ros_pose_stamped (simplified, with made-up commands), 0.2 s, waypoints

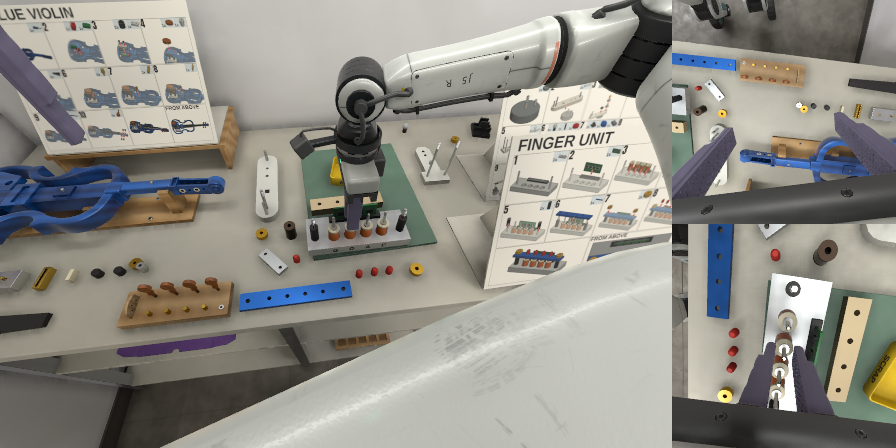R 432 -180 93, 0 0 -100, 97 -25 0, 22. L 483 219 346, 0 0 -100, 0 100 0, 128. Base. Head -22 53. Camera 139 -28 510, 56 -22 -80, -37 -93 0
right_pose: {position: {x: 0.4322, y: -0.1802, z: 0.0930}, orientation: {x: 0.790, y: 0.614, z: -0.001, w: 0.001}}
right_gripper: {position: 0.0223}
left_pose: {position: {x: 0.4826, y: 0.2190, z: 0.3461}, orientation: {x: 0.001, y: -1.000, z: 0.000, w: 0.000}}
left_gripper: {position: 0.1280}
base: {forward: 0.0000, left: 0.0000, turn_left: 0.000}
head: {pan: -0.382, tilt: 0.925}

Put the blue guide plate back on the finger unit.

right_pose: {position: {x: 0.4319, y: -0.1789, z: 0.1124}, orientation: {x: 0.790, y: 0.614, z: -0.001, w: 0.001}}
base: {forward: -0.0001, left: 0.0000, turn_left: 0.000}
